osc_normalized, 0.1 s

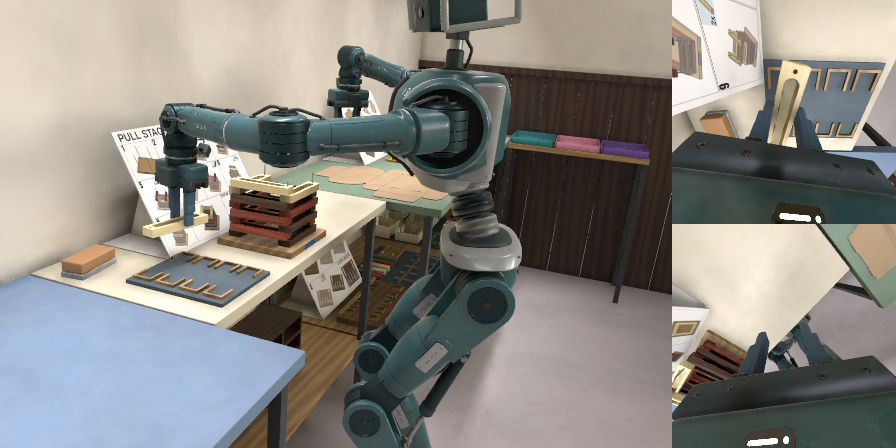R 292 -333 233, 1 -1 -100, -79 -62 0, 45. L 566 218 109, 0 0 -100, -89 45 0, 30. Base. Camera 108 1356 493, 11 -95 -30, -99 -13 6

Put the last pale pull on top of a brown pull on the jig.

[0.000, 0.000, 0.000, 0.000, 0.000, 0.000, 0.19, -0.043, -0.068, 0.068, 0.000, -0.002, -0.116, 0.64, 0.000, 0.000, 0.000]
